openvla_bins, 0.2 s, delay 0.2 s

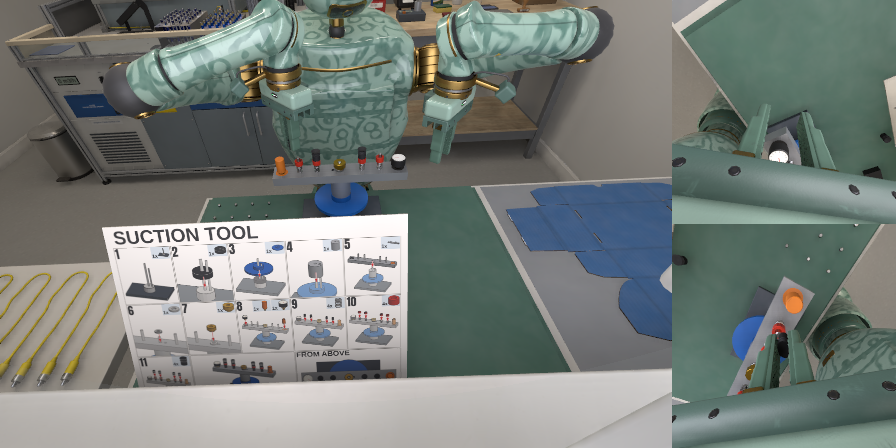R -93 -173 686, 3 72 69, -66 -50 55, 11. L 210 -145 653, 5 72 69, -62 56 -54, 31. Base. Camera 577, -5 -72 -70

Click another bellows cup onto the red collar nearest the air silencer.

128 128 128 128 128 128 0 128 128 129 128 128 128 72 128 128 128
